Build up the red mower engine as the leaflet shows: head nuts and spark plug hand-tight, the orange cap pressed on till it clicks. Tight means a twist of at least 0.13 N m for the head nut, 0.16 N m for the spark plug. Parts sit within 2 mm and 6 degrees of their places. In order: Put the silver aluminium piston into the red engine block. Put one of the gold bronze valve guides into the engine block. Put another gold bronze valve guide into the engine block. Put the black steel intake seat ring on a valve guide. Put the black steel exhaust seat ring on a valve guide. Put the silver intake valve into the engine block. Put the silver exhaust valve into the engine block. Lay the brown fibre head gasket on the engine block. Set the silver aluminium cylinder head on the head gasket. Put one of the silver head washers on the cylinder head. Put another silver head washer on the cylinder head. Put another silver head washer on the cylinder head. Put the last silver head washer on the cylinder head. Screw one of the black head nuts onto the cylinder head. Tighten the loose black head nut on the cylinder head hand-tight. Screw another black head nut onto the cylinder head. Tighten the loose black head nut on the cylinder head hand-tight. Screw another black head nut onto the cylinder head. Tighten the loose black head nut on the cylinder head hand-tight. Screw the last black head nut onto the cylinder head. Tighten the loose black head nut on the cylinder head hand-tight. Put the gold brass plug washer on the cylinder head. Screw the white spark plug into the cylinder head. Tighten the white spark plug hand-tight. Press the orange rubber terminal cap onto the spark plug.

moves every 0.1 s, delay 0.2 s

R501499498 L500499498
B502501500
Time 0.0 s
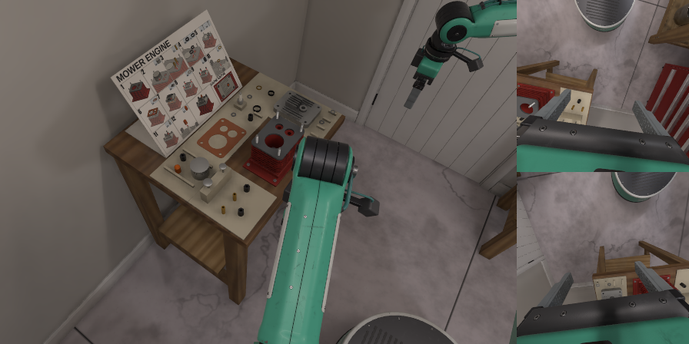C556 R616672432500600500445500417110e705597412 L526659323500600500446500416110e511630236

B508502499
B517504498
L498501500 B525506498
R497500500 B533508498
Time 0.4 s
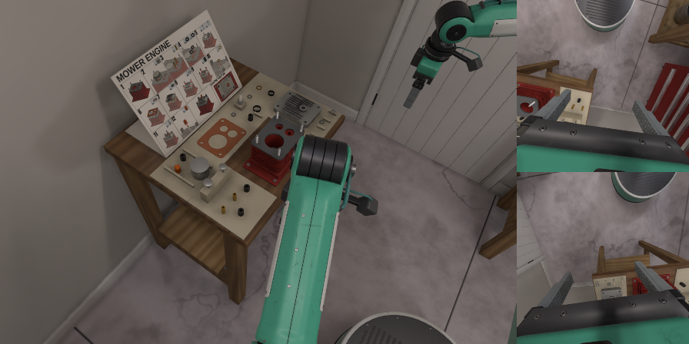C556 R615671433500600500444500417110e704597412 L524659324500600500446499416110e509630236

B539509497
B544510496
B549511496
B552512495
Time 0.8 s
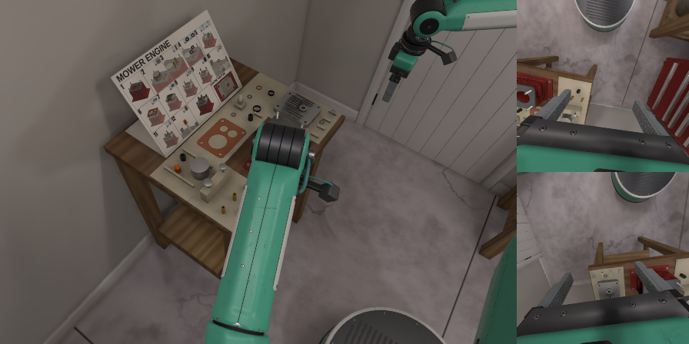C556 R600672439500600500444500417110e691597417 L509660331500600499445499416110e496630242

B554513495
B555513495
B555513496
B553513496
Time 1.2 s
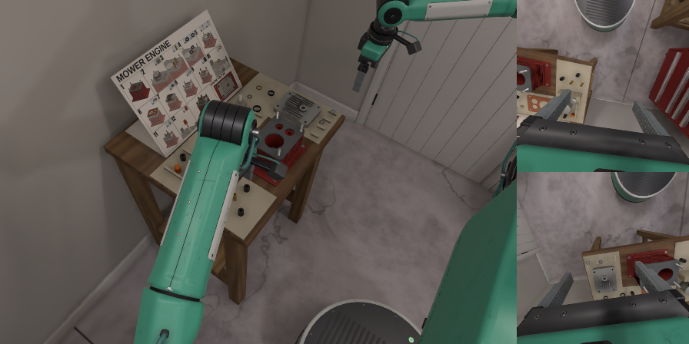C556 R584672447500600500443500418110e672597424 L491659340500600499444499417110e474630253

B549512496
B544510496
B538509497
B532508497
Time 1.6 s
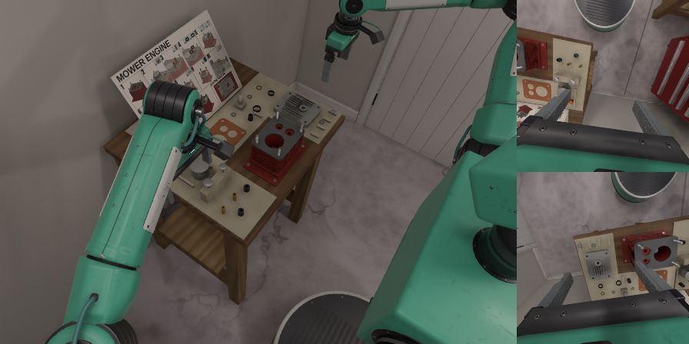C556 R563672456500600500442500419110e652597432 L469660350500600499443499418110e451630263

B524506498
B516504499
B508502499
R502498498
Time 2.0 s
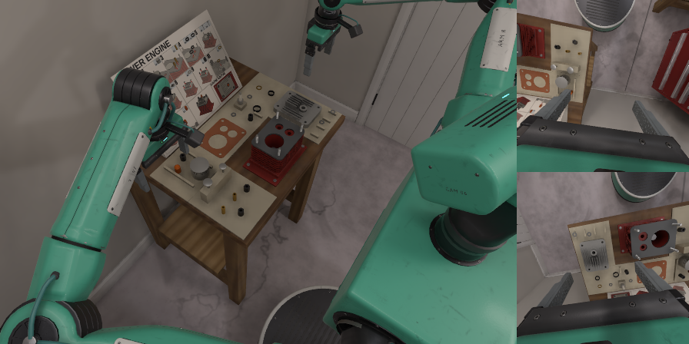C556 R550672462500600500441500419110e640597437 L455660357500600499442499418110e437630270

hold
hold
hold
hold
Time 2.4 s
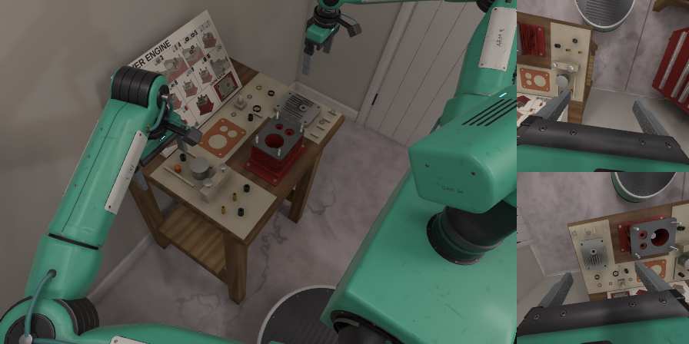C556 R550672462500600500441500419110e638597438 L455659357500600499442499418110e435630271

hold
hold
hold
hold
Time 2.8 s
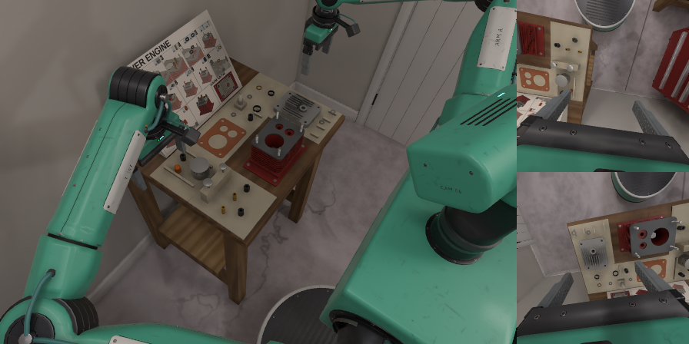C556 R549672462500600500441500419110e638597438 L455660358500600499442499418110e435630271

hold
R500502498e496502501 L500503498e500504501
R500509498e496510501 L500510498e500512501
R501518499e497517501 L500518498e500519501
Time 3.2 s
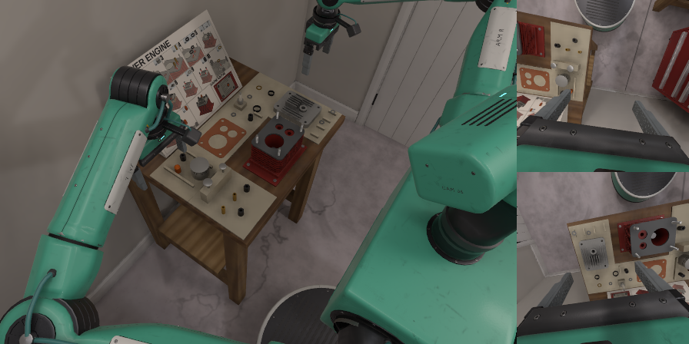C556 R550672462500600500441500419110e638597438 L455660358500600499442499418110e435630271

R501522499e496520501 L500522499e500522501
R500522499e496520501 L500523499e500523501
R500518498e497520501 L501519498e500521502
R500510498e498515500 L501510498e501514502
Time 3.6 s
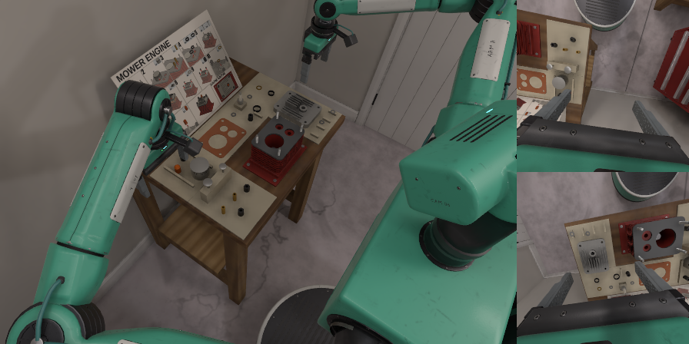C556 R550681462500600500441500419110e638604438 L455668358500600499442499418110e435637271

hold
hold
hold
hold
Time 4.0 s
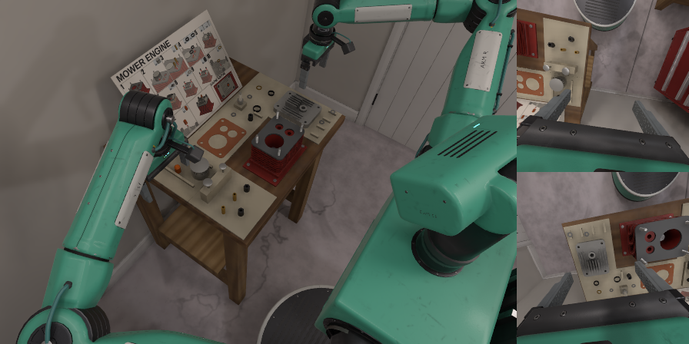C556 R550685462500600500441500419110e638611438 L455672358500600499442499418110e435643271

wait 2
R501499499
R503498500502499501500
R504498503503499501500
R504498504503499501500
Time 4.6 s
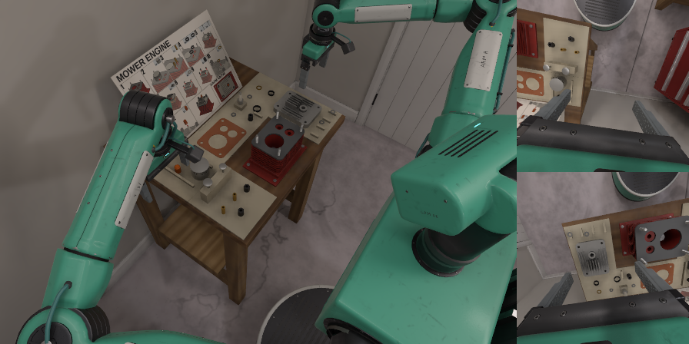C556 R550685462500600500441500419110e638610438 L455672358500600499442499418110e435643271

R505499506505498501500e504498498
R506499507506498502500e506498497
R507497508507498503500e509502497 L500500498
R507497510508497503500e511504497
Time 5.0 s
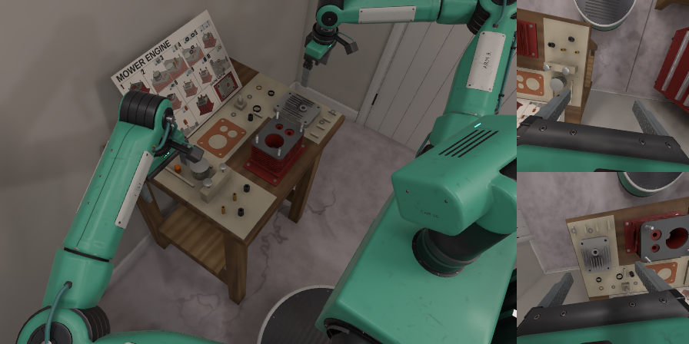C556 R551685465498600505443503418110e641611437 L455672358500600499442499418110e435643271

R507498511509496504500e511504496
R506497511510496504500e512505496
R505496511511495505500e513507496
R503496512511494505500e514509497
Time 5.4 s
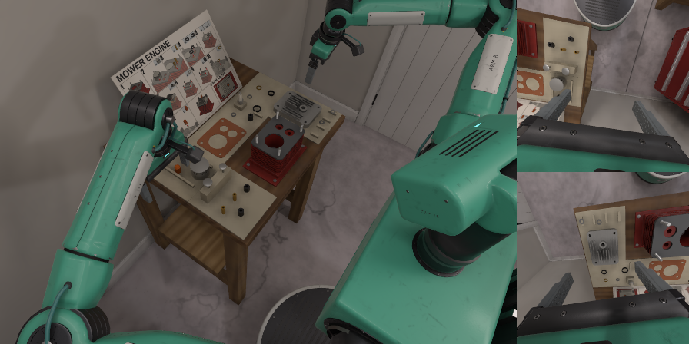C556 R554684470492598517446510416110e647613435 L455673358500600499442499418110e435643271

R501495512512494506500e514511497
R499494510513493507500e515512496
R496493508514492507500e514514497
R492491506515491508500e513517498
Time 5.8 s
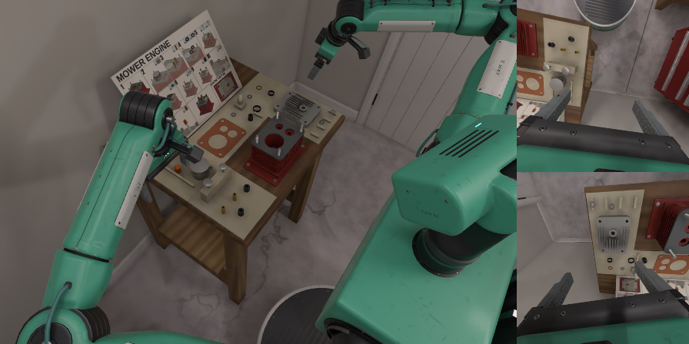C556 R555683476482593532452520415110e654618433 L455672358500600499442500418110e435643271

R488490504516489509500
R485487501516488509500e511521499
R480484497517486510500e509523500
R475480494519484510500e506526502
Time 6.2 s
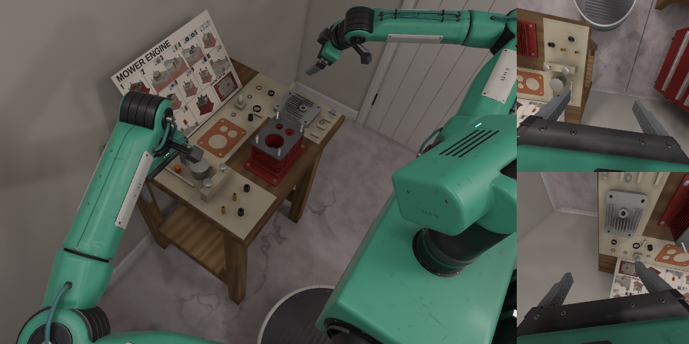C556 R552680479468583546460532414110e661625432 L455673358500600499442499418110e435643271

R469474492521482511500e504529504
R464468489524478511500e500532506
R459461486530474511500e496534508
R456454480536471512500e493534510
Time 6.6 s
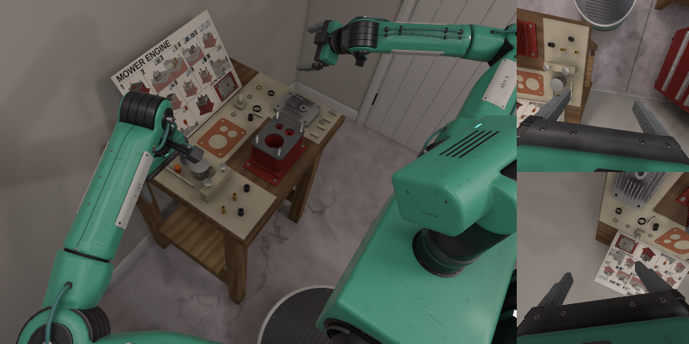C556 R540671478442559556475553419110e664635432 L455673358500600499442499418110e435643271

R455449471542469511500
R457447462548469510500
R462451454552470510500e479528513 Le501500501
R467457444555471511500e476522514
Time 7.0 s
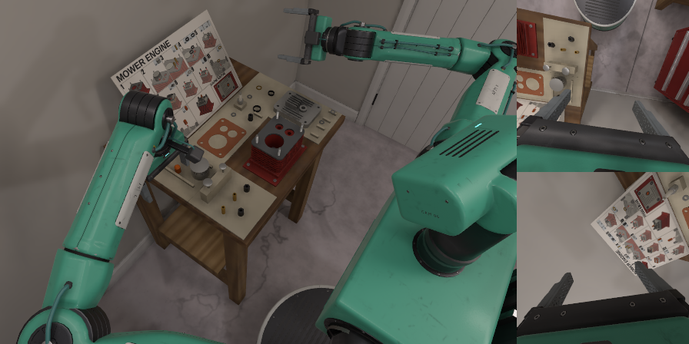C556 R523655471416524548492582444110e662649435 L455673358500600499442499418110e435643271

R473465437556473512500
R478476431557474512500e468519515
R484488429556475512500e468513514
R490497428557475514500e466509513
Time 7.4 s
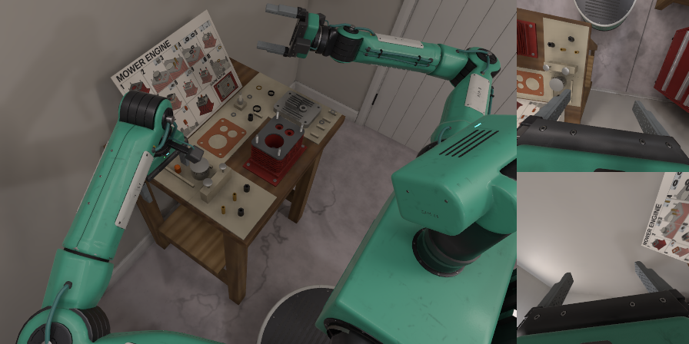C556 R506634446401483501484595526110e652659441 L455673358500600499442499418110e435643271

R495509431557475514500e465504513
R498520437555475514500e464501512
R501528446552475513500e464498511
R504534456550474513500e466493510
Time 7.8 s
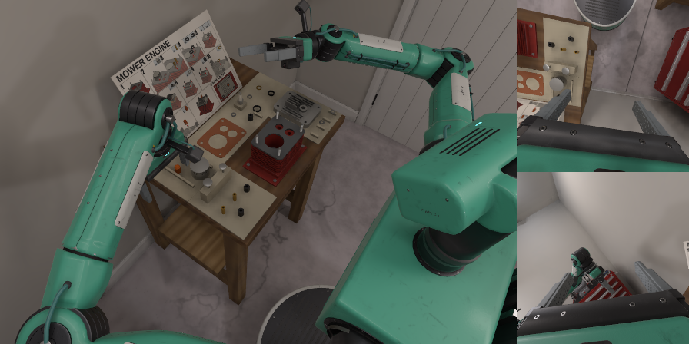C556 R501632419412483455453549574110e638662446 L455672358500600499442499418110e435643271

R506538466549473512500e465490509
R507538478546474510500e466487507
R508538488544474508500e469486506
R508536498541474505500e470483504
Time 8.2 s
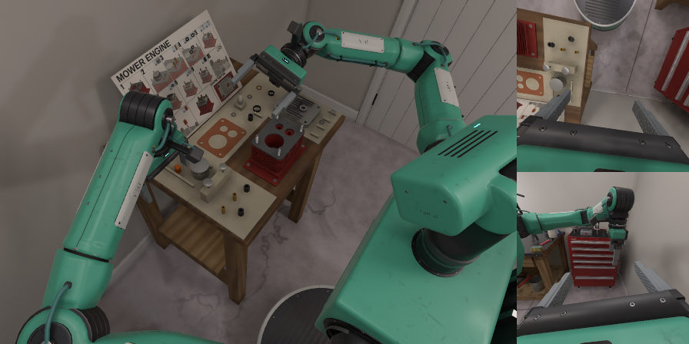C556 R502646397437517424422478559110e624660451 L455673358500600499442499418110e435643271

R508532507539475503500e470482503
R508526513536477502500e474481501
R508521518533478500500e475482500
R506514521531480498500e478481500
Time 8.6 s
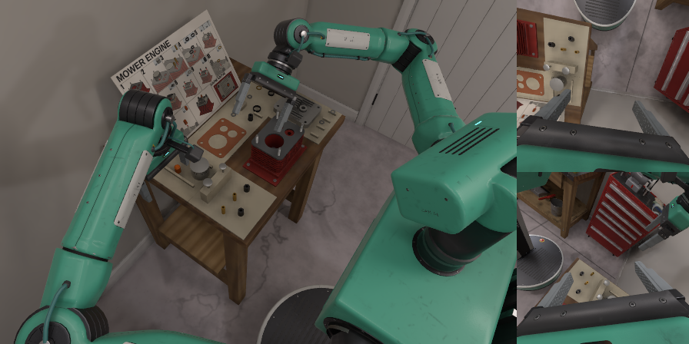C556 R505664395466566433416447491110e612652452 L455672358500600500442499418110e435642271

R506509522527482497500e480482499
R506504523524484496500e482481498
R506501522522487495500e484485498
R505497520519489495500e487486498
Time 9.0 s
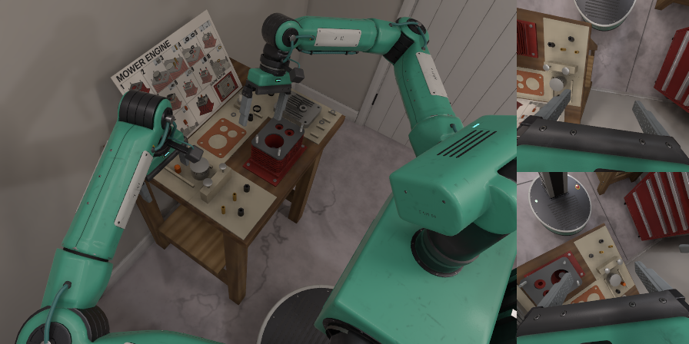C556 R508671403482589459424461448110e603644452 L455672358500600499442499418110e435643271

R504496517515491496500e487487497
R503496513513493496500
R503495510510494496500
R503496507507496497500
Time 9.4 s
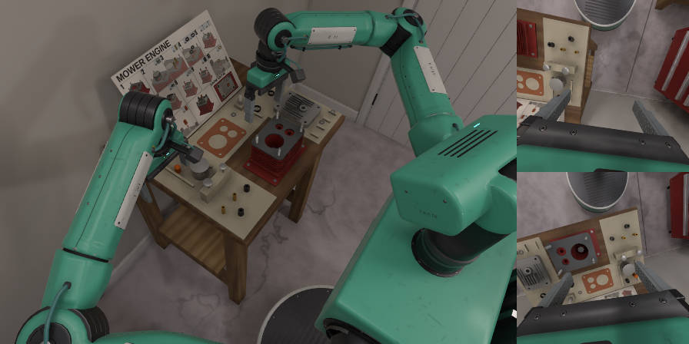C556 R510671414495599488436488424110e598638451 L455673357500600499442499418110e435643271

R502497505505498499500
R501498501502499500500
hold
hold
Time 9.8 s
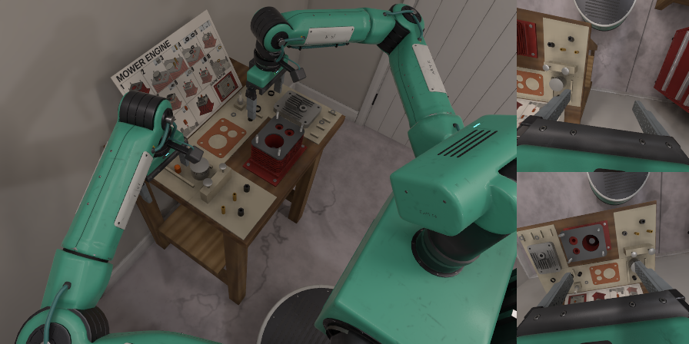C556 R511670418500600500441500419110e596635451 L455673357500600499442499418110e435643271

hold
hold
R501498498
R501498497
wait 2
R493507498500500500464 L501498491e499494492
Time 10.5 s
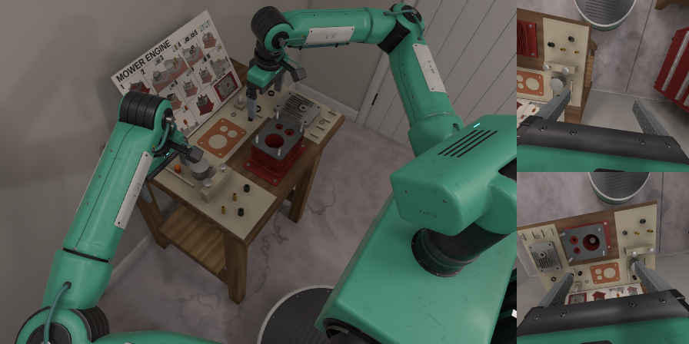C556 R511670418500600500442500419110e596635451 L455673358500600499442499418110e435643271

R484518496 L500496482e498486481
R474528494 L499495475e498480472
R467536493 L500495470e499483472
R463541492 L500494466e498494469
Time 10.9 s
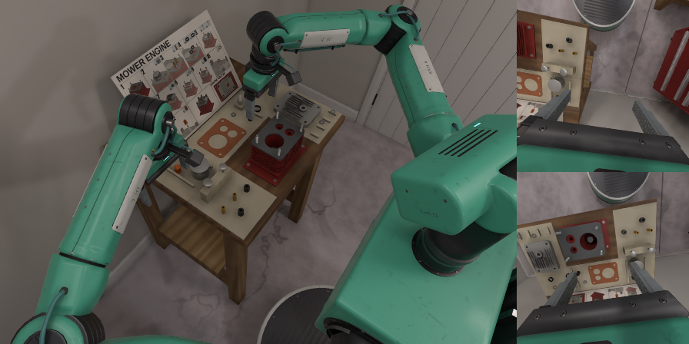C556 R508674417500600500442500419082e593636450 L455672354500600499442499418110e435639266

R462542492500500500500 L500494463e498501467
R462542493 L500493460e500497463
R462542493 L500492458e504487460
R463541493 L501492458e505490459
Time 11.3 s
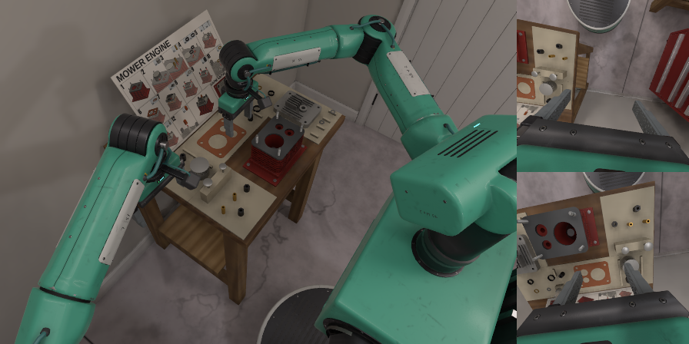C556 R492691414501600500442500419074e578643448 L455670340500600500442500418110e434635252

R463542493 L501492457
R464541493 L500493458
R466539494 L500493459
R476532496 L501493461
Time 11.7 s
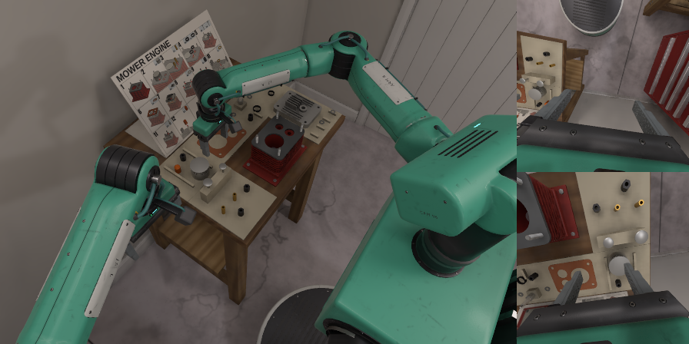C556 R475710411501600500442500419074e563651442 L455667321500600500442500419110e436632233

R487523498 L501493463
R495512500 L501493466
L502494470e511502473
L501495475
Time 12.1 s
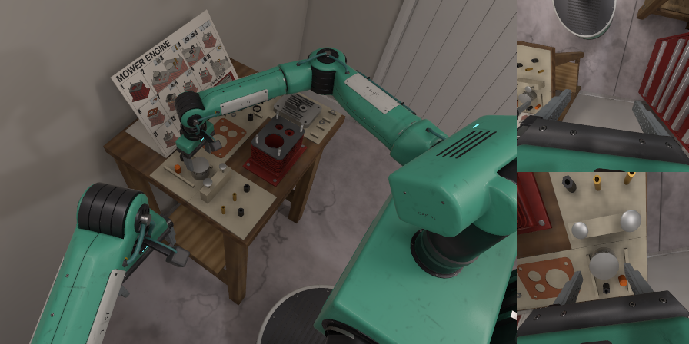C556 R464725409501600500442500419074e552659437 L454664304500600500442500418110e441635216

L501496481
R501499500 L501497490
hold
hold
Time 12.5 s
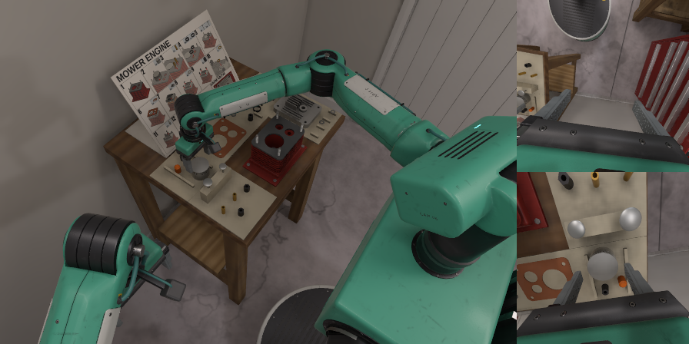C556 R463726409500600500442500419074e552659436 L454662292500600500442500418110e445636205

hold
L502499500
hold
R502499501 L503499500
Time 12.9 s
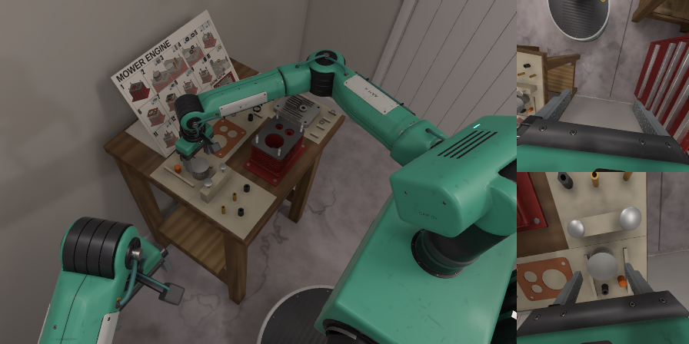C556 R463726409500600500442500419074e552659436 L454662292500600500442500418110e446636204

L503498500
R502499501 L503498500
hold
hold
hold
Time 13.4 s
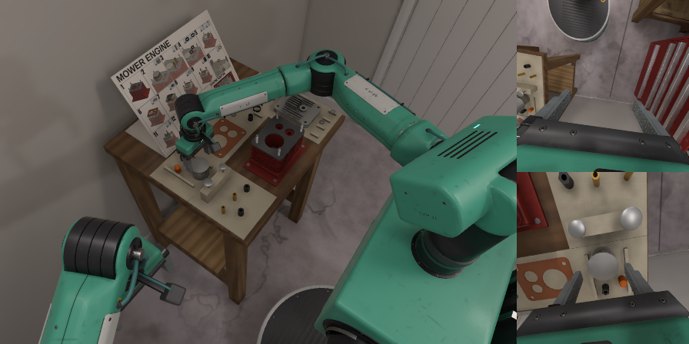C556 R463726410500600500442500419074e552659436 L455662292500600500442500418110e446636204

R502505499
R502510498
R502510499
R501507500
R501505500
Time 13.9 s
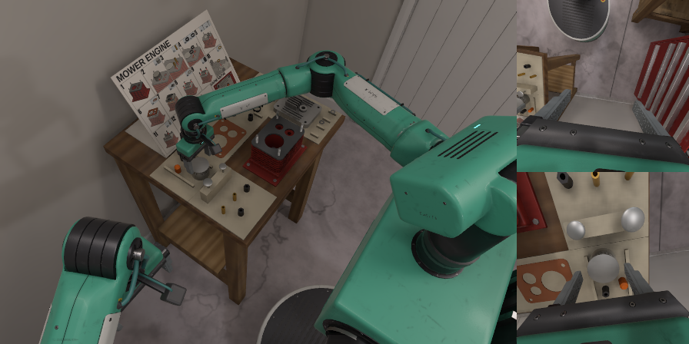C556 R464727409500600500442500419074e552661436 L455662292500600500442500418110e446636204

R502503500
hold
hold
R501499500500500500460
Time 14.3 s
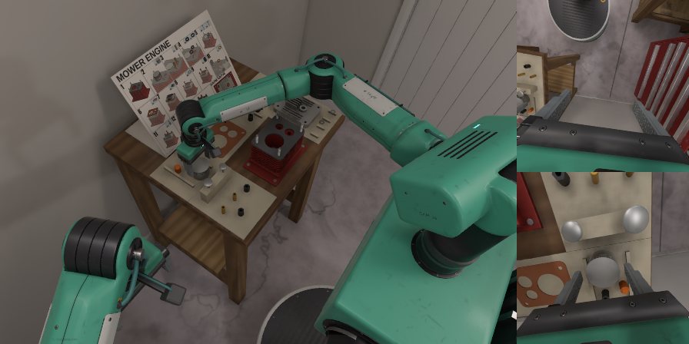C556 R464731409500600500442500419074e552662436 L455662292500600500442500418110e446636204

R501499500500500500460
R501499500500500500460
R501499500500500500490
R501499500500500500490
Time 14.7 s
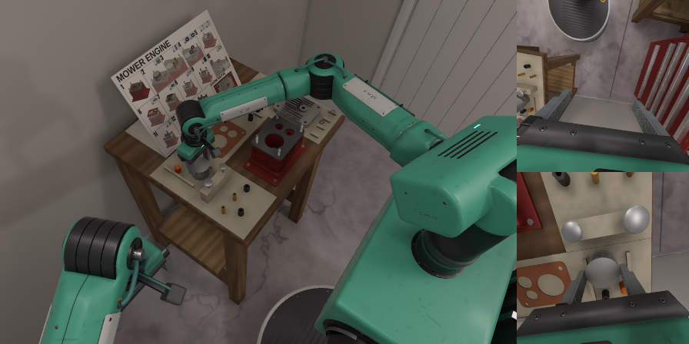C556 R464731409501600500442500419059e552662436 L455662292500600500442500418110e446636204

R501499500500500501490
hold
R502499500500500500500
hold
R501499500
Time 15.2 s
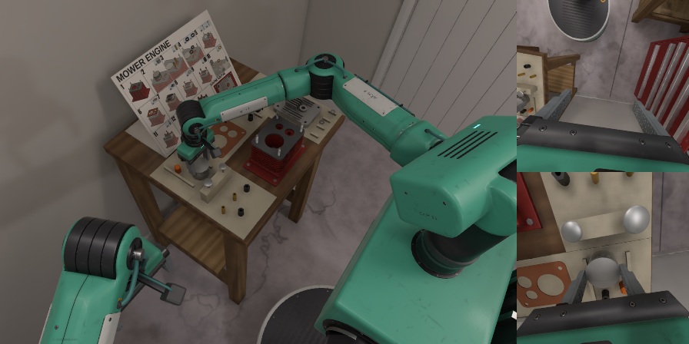C556 R464731409500600500442500419058e552662436 L455662292500600500442500418110e446636204

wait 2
R501493500
R503485501
R509473502
R516463503
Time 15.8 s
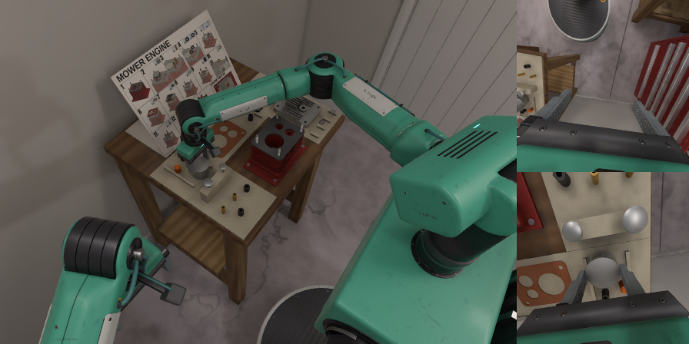C556 R464729409500600500442500419058e552662436 L455662292500600500442500418110e446636204

R525455505e521476513
R533452507
R542456509
R548462510
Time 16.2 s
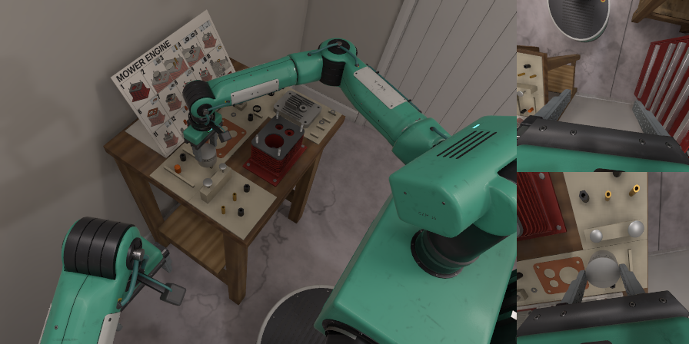C556 R472712411500600500442500419058e559654440 L455662292500600500442500418110e446636204

R552466511
R554470511
R557480512
R558490512
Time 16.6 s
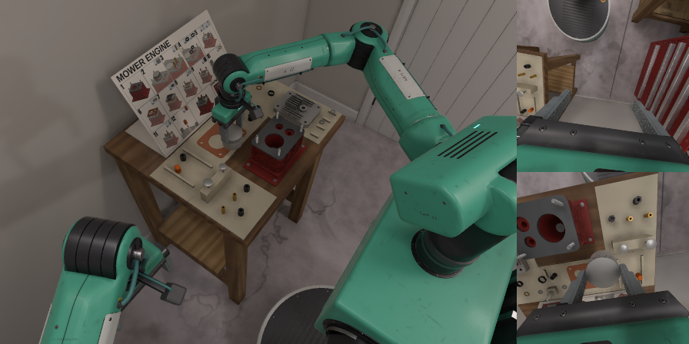C556 R492697416500600500442500419058e577646448 L455662292500600500442500418110e446636204

R557502512e556503506
R549511510e548504502
R531519506
R511522502
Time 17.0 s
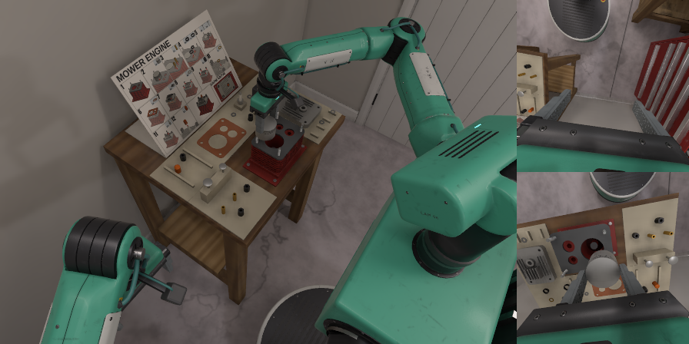C556 R516694421500600500442500419058e601645452 L455662292500600500442500418110e446636204

R502515500
R500504499
R501499499
hold
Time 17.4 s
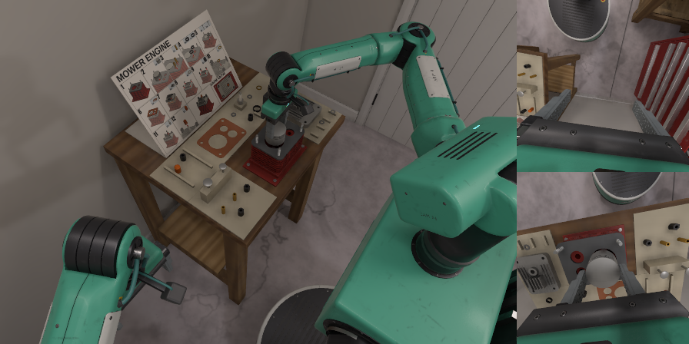C556 R521702422501600500442500419058e610648452 L455662292500600500442500418110e446636205

R501499499
R500501499
R500503499
R501504499
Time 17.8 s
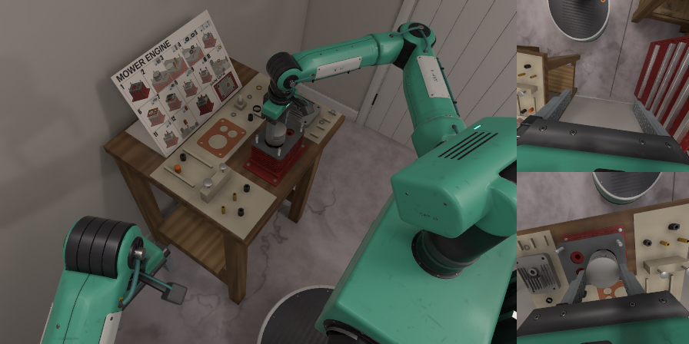C556 R521702422500600500442500419058e610648452 L455662292500600500442500418110e446636205

R501503499
R501503499
R501503499
R501502499
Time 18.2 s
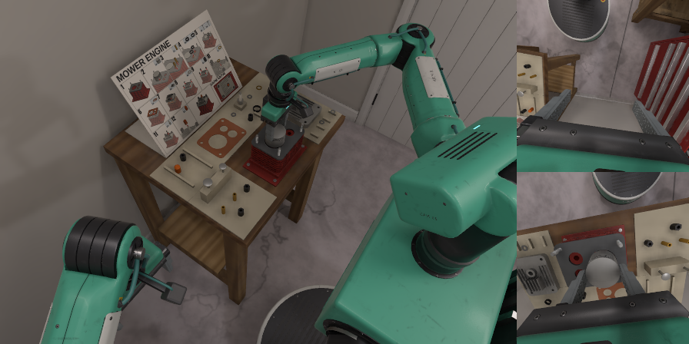C556 R521704422500600500442500419058e609649452 L455662292500600500442500418110e446636205

hold
hold
hold
R501505500
R501511500
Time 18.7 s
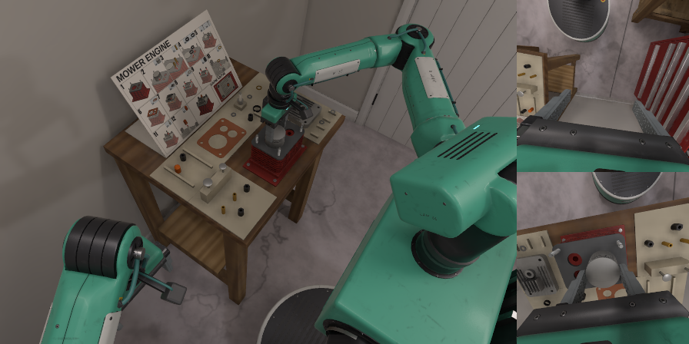C556 R521705422500600500442500419058e609650452 L455662292500600500442500418110e446636205

R501514499
R501515499
R501512499
R501509500
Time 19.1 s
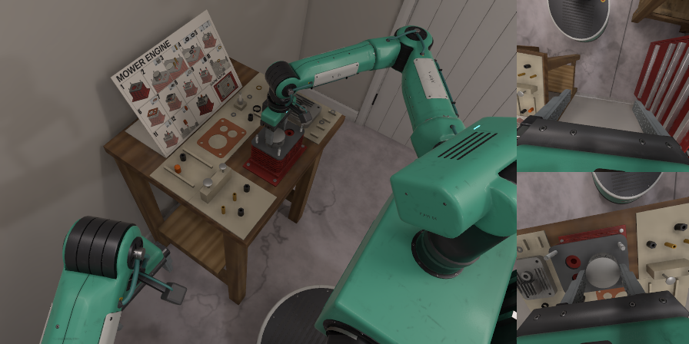C556 R521710422500600500442500419058e609651452 L455662292500600500442500418110e446636205

R501504499
R501501499500500500514
R501499499500500500508
hold
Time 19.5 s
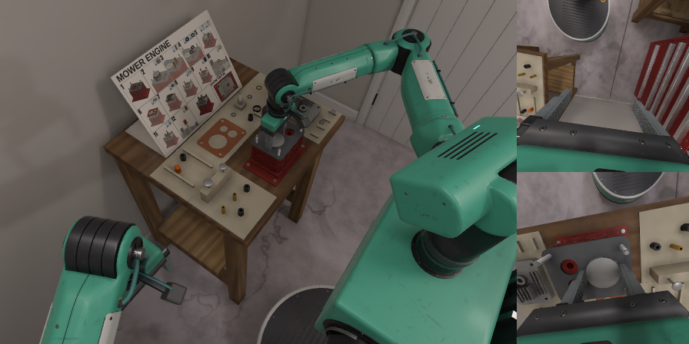C556 R521714422500600500442500419058e609653452 L455662292500600500442500418110e446636205

R501499500
hold
hold
hold
hold
